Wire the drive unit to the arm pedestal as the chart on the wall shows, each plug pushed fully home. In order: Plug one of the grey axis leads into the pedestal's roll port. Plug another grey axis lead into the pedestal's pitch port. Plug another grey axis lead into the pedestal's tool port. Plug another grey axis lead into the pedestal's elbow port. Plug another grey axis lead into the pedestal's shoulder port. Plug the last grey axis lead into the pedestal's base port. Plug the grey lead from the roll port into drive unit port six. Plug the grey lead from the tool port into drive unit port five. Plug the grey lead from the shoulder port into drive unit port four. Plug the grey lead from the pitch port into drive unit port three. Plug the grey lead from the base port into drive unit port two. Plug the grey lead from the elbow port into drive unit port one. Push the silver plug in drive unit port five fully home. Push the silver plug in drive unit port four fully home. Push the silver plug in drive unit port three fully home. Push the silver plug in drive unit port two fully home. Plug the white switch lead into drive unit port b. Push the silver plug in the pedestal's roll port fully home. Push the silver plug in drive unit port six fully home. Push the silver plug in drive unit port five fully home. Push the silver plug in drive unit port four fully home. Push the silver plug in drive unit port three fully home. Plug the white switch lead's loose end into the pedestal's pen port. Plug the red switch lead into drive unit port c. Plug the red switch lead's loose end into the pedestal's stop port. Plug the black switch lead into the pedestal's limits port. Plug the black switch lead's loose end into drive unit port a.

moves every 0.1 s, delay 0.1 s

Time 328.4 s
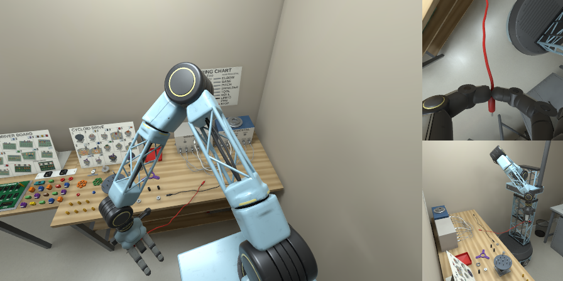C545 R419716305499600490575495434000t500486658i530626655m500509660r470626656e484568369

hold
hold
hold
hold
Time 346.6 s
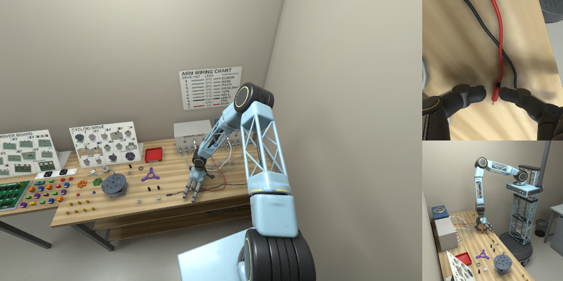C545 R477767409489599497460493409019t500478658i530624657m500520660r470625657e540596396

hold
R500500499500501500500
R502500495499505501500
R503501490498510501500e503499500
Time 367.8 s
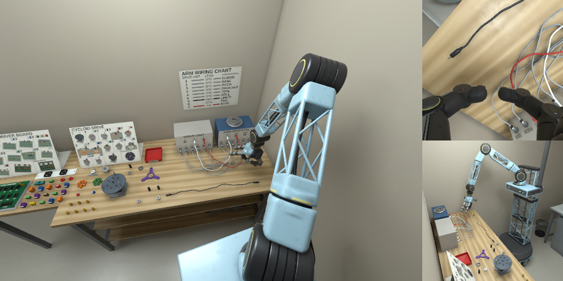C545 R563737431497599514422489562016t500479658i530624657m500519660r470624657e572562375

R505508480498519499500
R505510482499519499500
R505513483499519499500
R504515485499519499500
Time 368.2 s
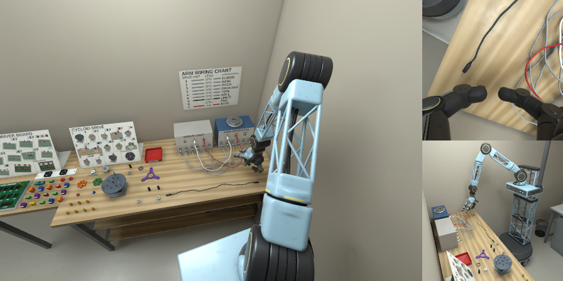C545 R565740424501599512440491579016t500479658i530624657m500519660r470624657e565561377

R503518486498519499500
R503519489498519499500
R502520490499519499500
R501520492499518499500
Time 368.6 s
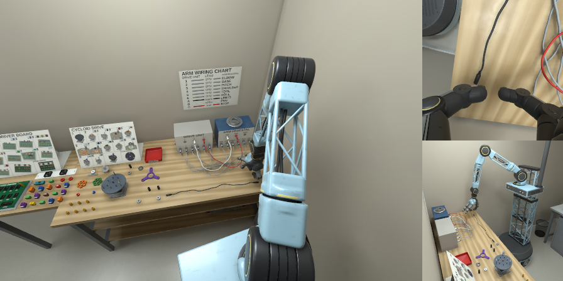C545 R567748418505599509467493594016t500479658i530624657m500519660r470624657e556567382

R501521493499519499500
R501523494499517499500
R502525494499513499500
R501524494499507499500
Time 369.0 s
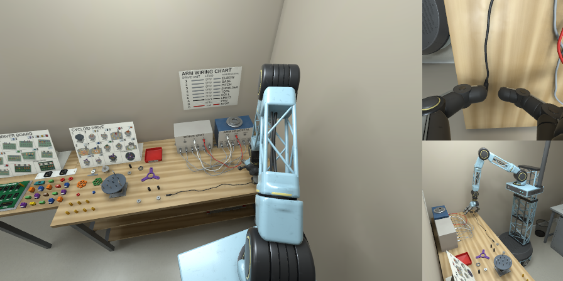C545 R567756416508599506489494599016t500479658i530624657m500519660r470624657e552573386

R502521495500503500500
R501515496
hold
hold
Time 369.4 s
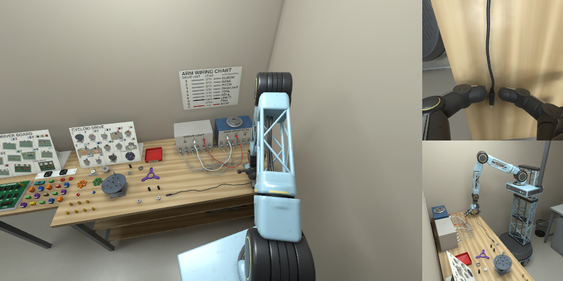C546 R568764413508600505496495600016t500479658i530624657m500519660r470624657e552581390

hold
hold
R504504501
R508508502500499500500
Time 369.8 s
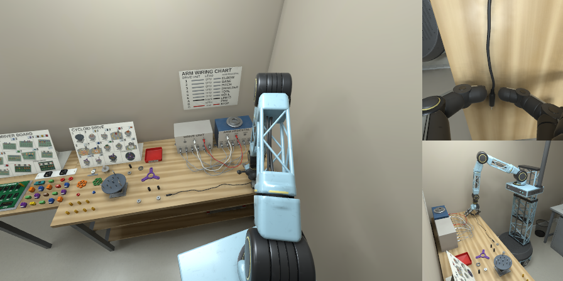C545 R568765413508600506495495600016t500479658i530624657m500519660r470624657e552581390

R508512502
R506513501
R504511500
R504507500
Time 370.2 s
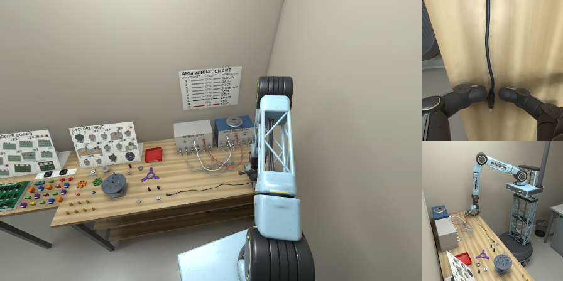C545 R571769414508600505495495600016t500479658i530624657m500519660r470624657e554586392

R503503501
hold
hold
Rt500500501m500498500
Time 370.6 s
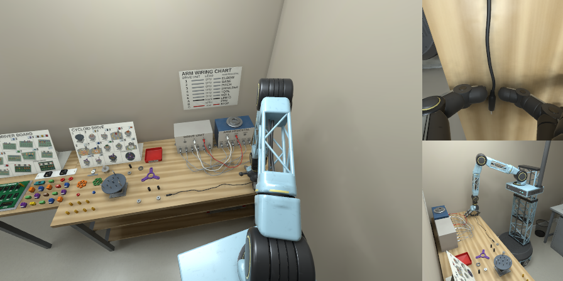C545 R571770414508600505495495600016t500480657i530624657m500519660r470624657e555587392

Rt500503501m500495500
hold
R501501501t500504501m500495500
Rt500503501m500495500
Rt500503501m500495500
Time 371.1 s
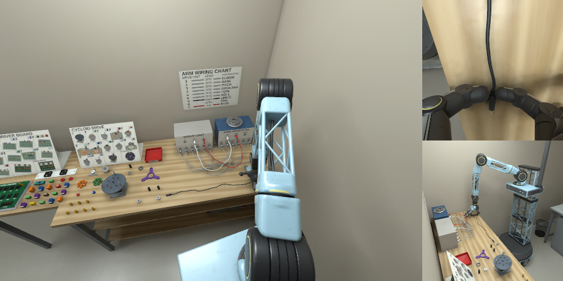C545 R572770414508600505495495600008t500482657i530624657m500514660r470624657e555587392

Rt500503501m500495500
Rt500503501m500495500
Rt500502499i500500501m500495497
Rt500502499i500497503m500494497r500497503
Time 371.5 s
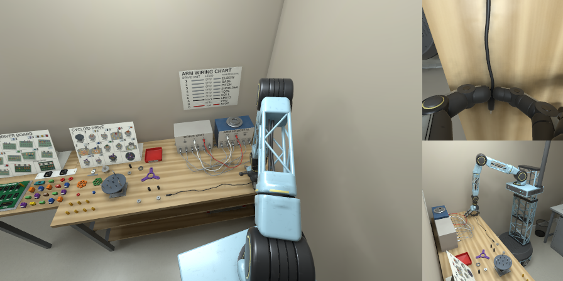C545 R572770414508600505495495600001t500485658i530624657m500510661r470624657e555587392

Ri500495504r500495504
Rt500503499i500494505
Rr500498502
Ri500498502r500498502
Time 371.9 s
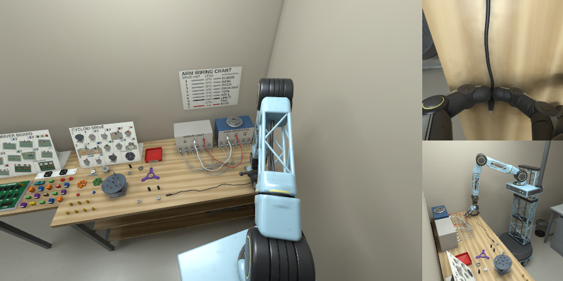C545 R572770414508600505495495600001t500485657i530620661m500509660r470619661e555587392

hold
Ri500499501r500499500
hold
R500498500i500499501r500500499
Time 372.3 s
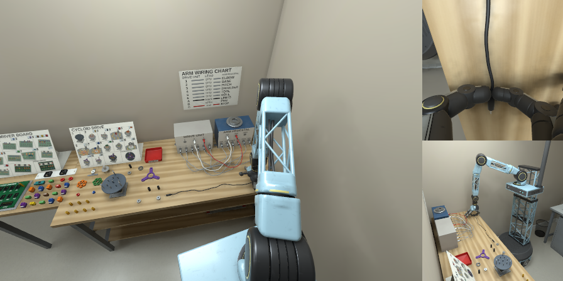C545 R572770414508600505495495600000t500485657i530618663m500509660r470618663e555587392

R500496500r500499501
R500492500
R500488500i500500499
R500485500r500498502
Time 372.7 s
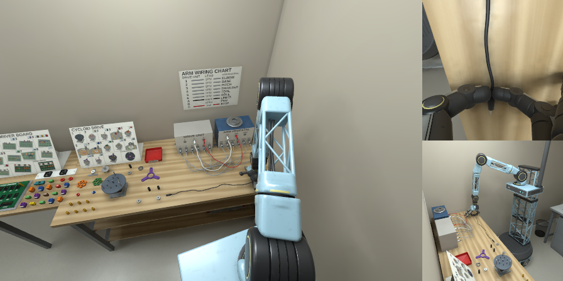C545 R572769414508600506495495600000t500485658i530618663m500509660r470618662e555585391

R500485499i500499501r500497502
R500490500i500497502r500497502
R500496500
hold
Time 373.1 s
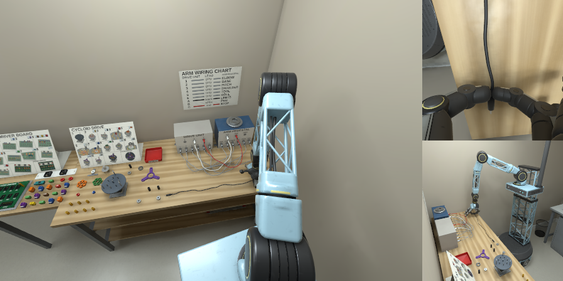C545 R572763414508599506495495600000t500485658i530617663m500509660r470615665e555580389

hold
Ri500511491r500512490
Ri500511492
hold
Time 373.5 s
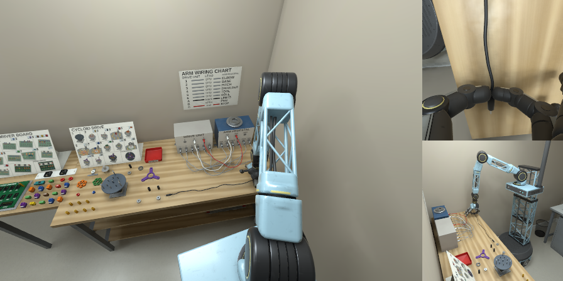C545 R572763414508600506495495600000t500485658i530618662m500509660r470619661e555580389

Ri500505496
hold
hold
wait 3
R500486503
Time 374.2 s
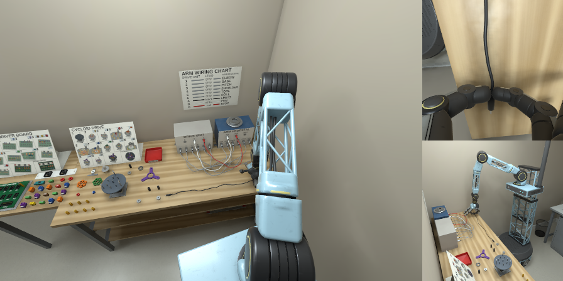C545 R572763414508600506495495600000t500485658i530626656m500509660r470626655e555580389

R500470506
R500456512
R499452516
R499455528
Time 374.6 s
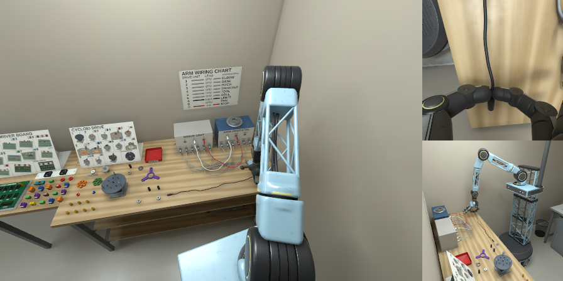C545 R572753417508599506495494600000t500486658i530626656m500509660r470626655e555572385

R498463538
R498475548
R498486552499499500500
R498494549500496500500
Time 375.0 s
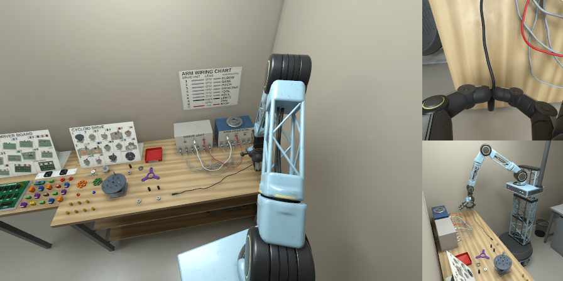C545 R571738431508599506495495600000t500486658i530626656m500509660r470626655e555563380

R498498541501492500500
R500499529501487500500
R500500519501483501500
R500501514502481501500
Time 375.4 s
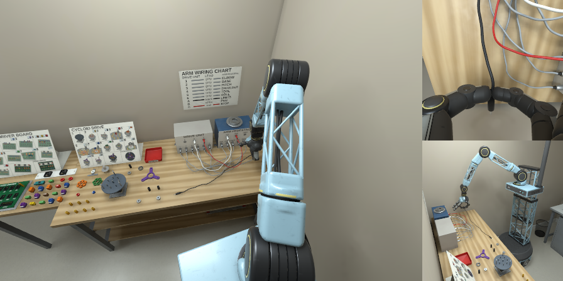C545 R570736449508600506481495598000t500486658i530626656m500509660r470626655e559569383

R500500513502480501500
R500500513502480501500
R500500513501480501500
R500501512501481501500
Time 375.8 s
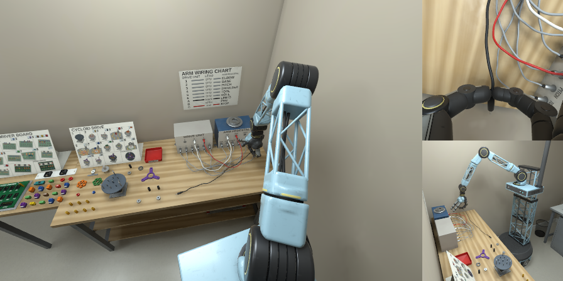C545 R570736454505599509458493590000t500486658i530626656m500509660r470626655e565570382

R500501513501481501500
R499501513501481501500
R500501514501480501500
R500501513502480502500
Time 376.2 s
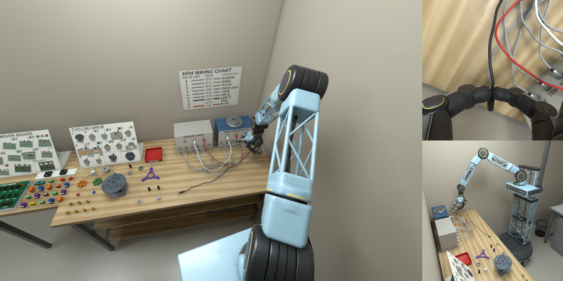C545 R570737460500599511432492573000t500486658i530626656m500509660r470626655e575575382

R500501513502481502500
R500501513501481501500e525516498
R499502514501481501500e523518499
R499502514501481501500
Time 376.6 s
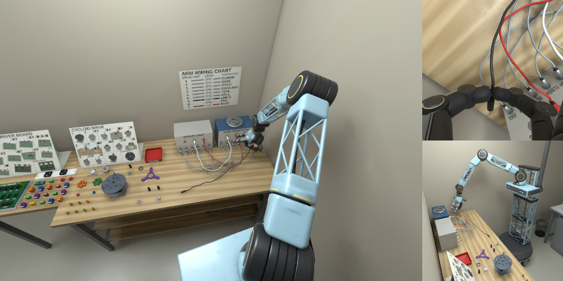C545 R570738464496599512416490554000t500486658i530626656m500509660r470626655e582580382

R499503513502480501500
R499503513502480501500
R498504512501481502500
R499503513501481502500
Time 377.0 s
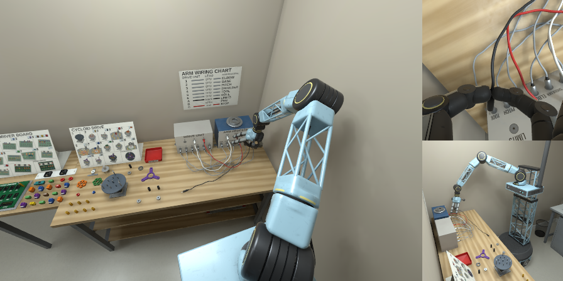C545 R569739470491599511405489528000t500486658i530626656m500509660r470626655e590587381

R498504513501480501500
R498504513501481501500
R497504514501481501500
R498504516501485501500
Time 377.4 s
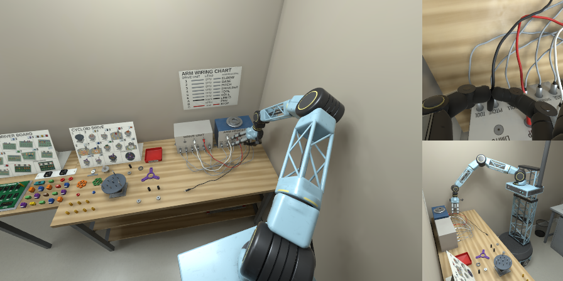C545 R568740475487599509401487501000t500486658i530626656m500509660r470626655e595596382

R497504519501489500500
R496502521501494500500
R496502518
R498500511
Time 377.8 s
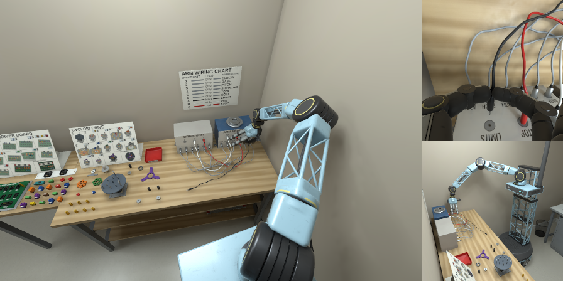C545 R567742482485599507402486484000t500486658i530626656m500509660r470626655e595605384

hold
hold
hold
hold
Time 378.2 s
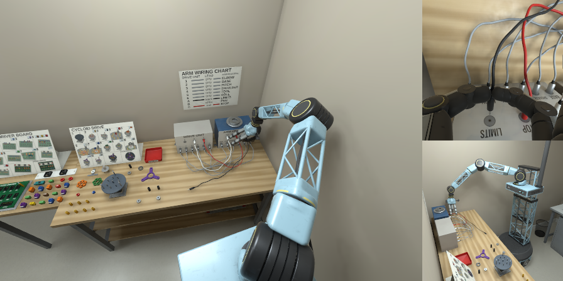C545 R567742485485599508402486484000t500486658i530626656m500509660r470626655e594607385

R500499503499499500500
R500498505498498500500
R499498506498498500500
R499498506498498499500
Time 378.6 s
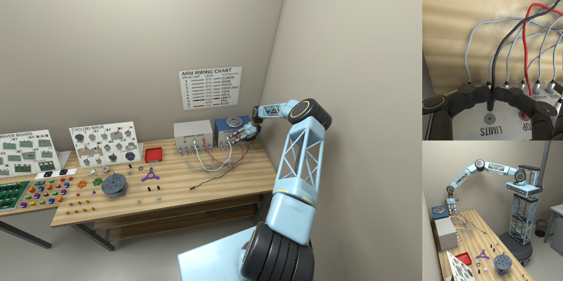C546 R567742486485599506403486482000t500486658i530626656m500509660r470626655e593609386

R499498505
R499499506
R499500506
R499500505
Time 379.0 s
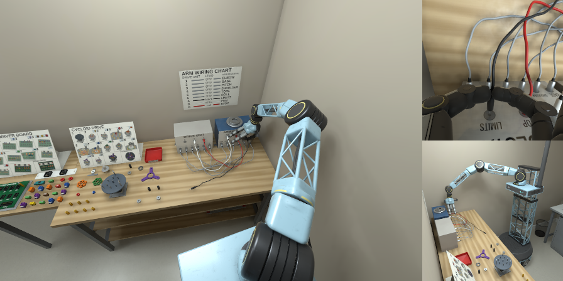C545 R566741489485599504403486481000t500486658i530626656m500509660r470626655e590611388

R499500505
R499499505
R499499504
R499500503
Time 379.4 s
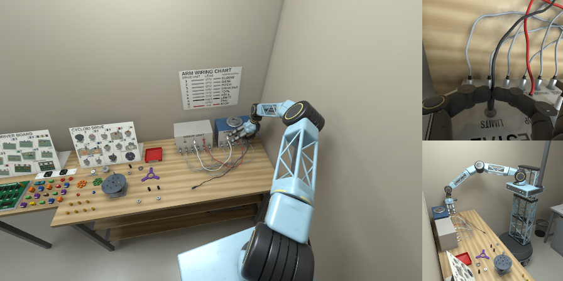C545 R566741490485599504403486482000t500485658i530626656m500509660r470626655e589612389

hold
hold
hold
Rt500499500i500499501m500504500r500499501
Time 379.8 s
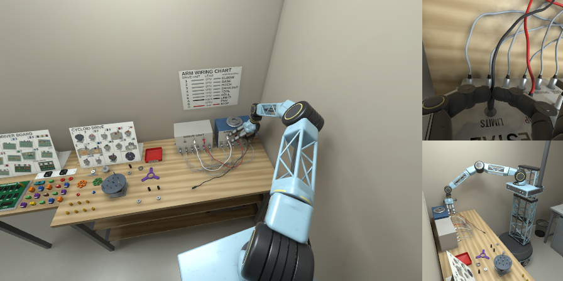C545 R566741491485599504403486482000t500485658i530626656m500509660r470626655e589613389

Rt500498500m500507500
Rt500497500m500508500
Rt500498500m500505500r500499501
R500501499500499500500t500499500m500501500
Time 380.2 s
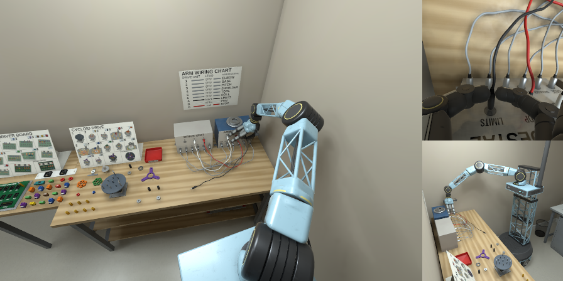C545 R566741491485599504403486481009t500483658i530625657m500515660r470625656e589613389

R500503498501497501500m500499500
R500504498503495501500m500498500
R500505498504494501500
R500504498504495501500
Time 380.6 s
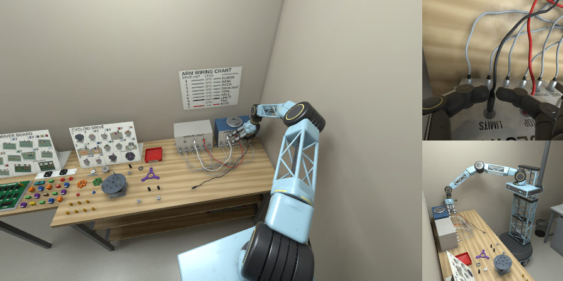C546 R566742490484599506404486476009t500483658i530625657m500515660r470625657e590613388

R500503498502497501500
hold
R499500500
hold
hold
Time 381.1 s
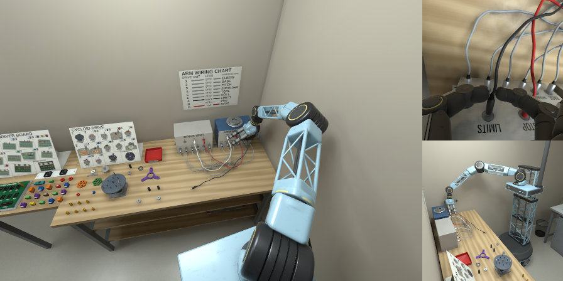C545 R566743490483598508405486472008t500483658i530625657m500514660r470625657e593613387

R499500500t500501500m500499500
Rt500505500m500495500
hold
Rt500501500m500495500
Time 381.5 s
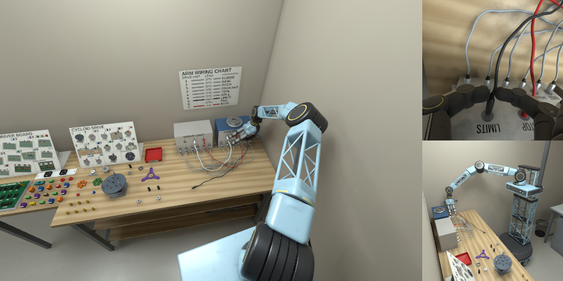C545 R566744490483598508405486472004t500485658i530625657m500512661r470625657e592613387

Rt500503498i500499501m500494497r500499501
Rt500510494i500496503m500484490r500494505
R499499501t500517489i500493506m500475482r500493506
R499498503t500518488i500492507m500473480r500492506
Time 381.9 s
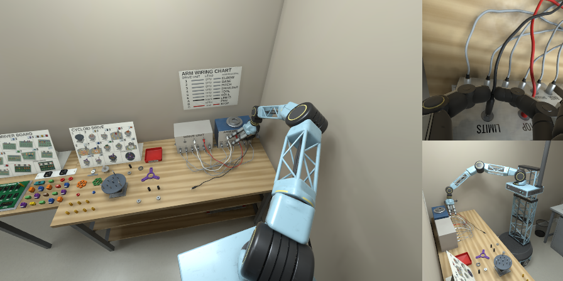C545 R566744490483598508405486472001t500486658i530622659m500511660r470622659e592613387

R499498506t500517489i500492506m500474481r500492506
R498498508t500516490i500492506m500474482r500492506
R497498511i500492506m500475483r500492505
R497498512t500515491i500492505r500492505
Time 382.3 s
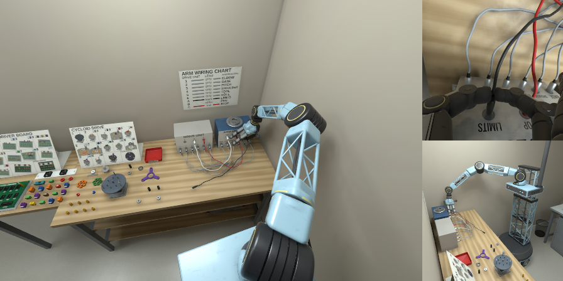C545 R566743491483598508405486473000t500488656i530613666m500509658r470612666e592614388

Ri500492505r500492505
Ri500496503r500492505
R498496507i500495503r500492505
Ri500496502r500492504
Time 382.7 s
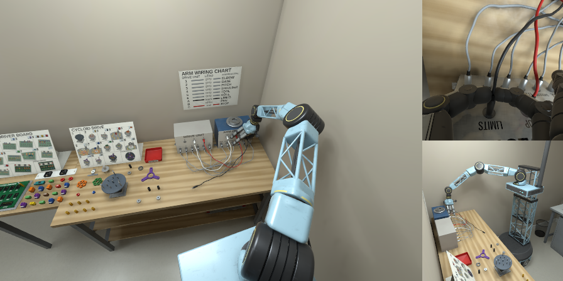C545 R566744493483598508405486473000t500488656i530606671m500509658r470603672e591616389

Ri500501499
R498498505t500513492i500506496m500478485r500499500
R499499502t500505497i500516489m500489493r500513493
R499500501t500495501i500522485m500504500r500517490
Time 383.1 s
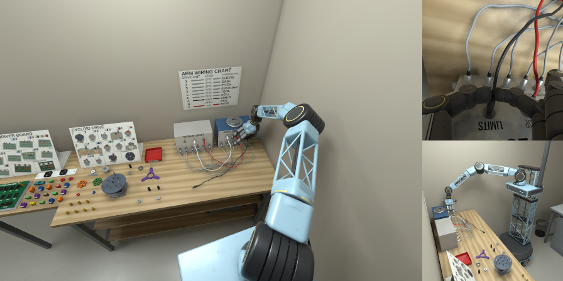C545 R566744492483598508405486473000t500487656i530602674m500510658r470600674e591615388

R499500501t500492502i500519486m500509502r500521487
Rt500492502i500513490m500510502r500516489
Rt500493502r500512490
Rt500497501i500505496m500503501
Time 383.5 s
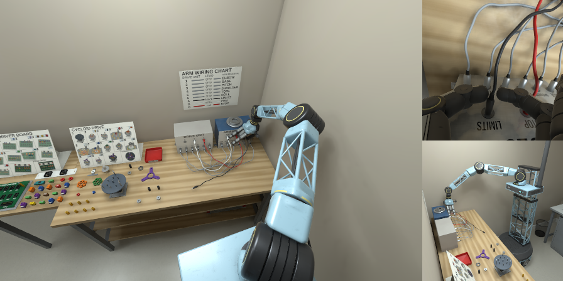C546 R565744492483598508405486472014t500480658i530617664m500518660r470620661e591615388

Ri500505496
R501497499t500501500i500505496m500499500
R501492498i500505495
R502486493
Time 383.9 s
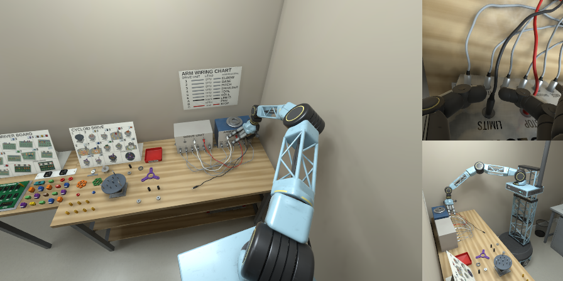C546 R566743492483598508405486472017t500479658i530621660m500519660r470625657e591614388

R502480487i500504496
R498482478e514472488
R492489468i500505496
R485498459i500505496
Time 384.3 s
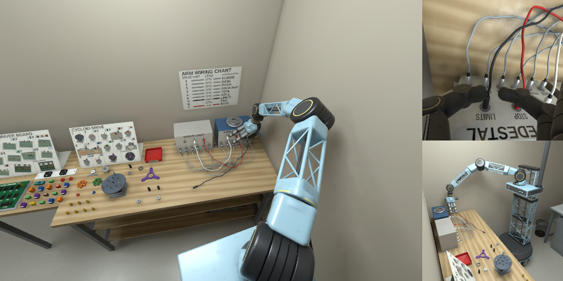C545 R565737486483598508405486472016t500479658i530621660m500519660r470625657e594606385

R479500453
R476500454499497500500i500501499
R475499459499491500500i500501499
R474500466500486500500
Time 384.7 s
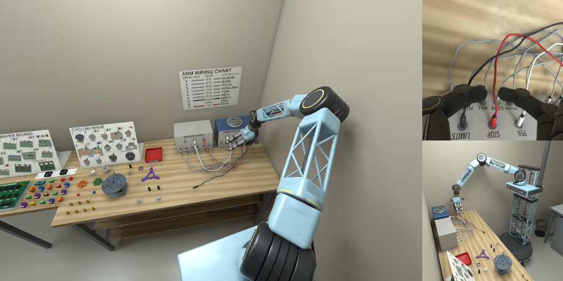C545 R556737466483598508406486468016t500479658i530623658m500519660r470625657e597591379

R472500471500482499500
R471500473500481499500
R470500475500480499500
R471500476500481499500
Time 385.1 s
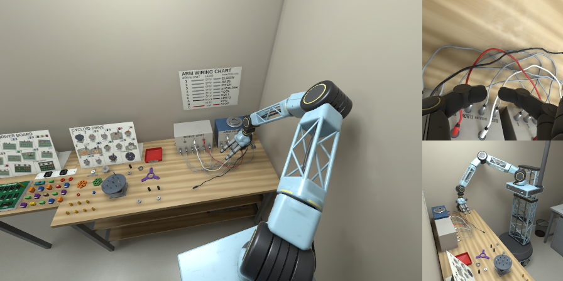C545 R546736456483598505416488448016t500479658i530623658m500519660r470625657e595587378

R470500477500481499500e495499502
R468500478500481500500e495499502
R468500478500481500500e492499503
R468500479500481499500e489497504
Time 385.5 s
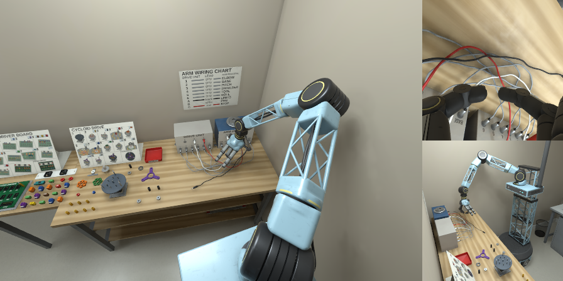C545 R533737447483599501433489427016t500479658i530623658m500519660r470625657e592585379

R467500478500481499500e487498505
R467500479500481499500e486498506
R468500479501481499500
R467501479501481500500
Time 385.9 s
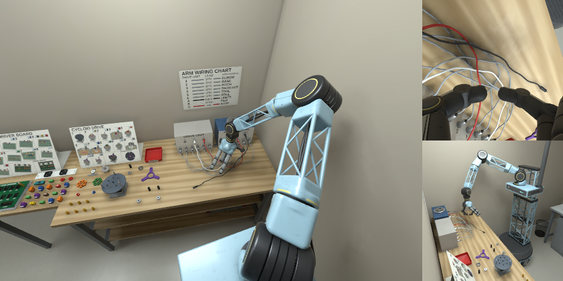C545 R520736438485599497455491411016t500479658i530623658m500519660r470625657e587584381

R467501480501481500500
R467503479500481499500
R467504480500481499500
R467506479500481499500
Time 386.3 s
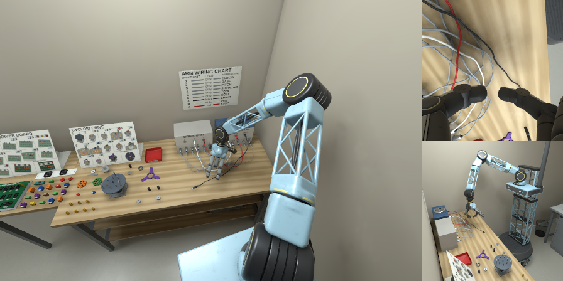C545 R507737429487599495481492402016t500479658i530623658m500519660r470625657e580583384

R468506480501481499500
R469509480501481499500
R469512479501481499500e480511510
R471517480500481499500e480515511
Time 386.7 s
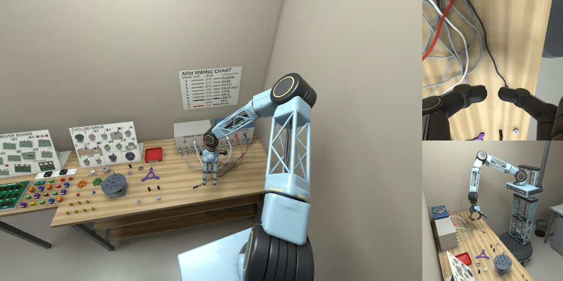C545 R494740421490599493508494401016t500479658i530623658m500519660r470625657e570585388

R475521482500481500500
R477525485501481500500
R481530486501481499500
R485532488501485499500
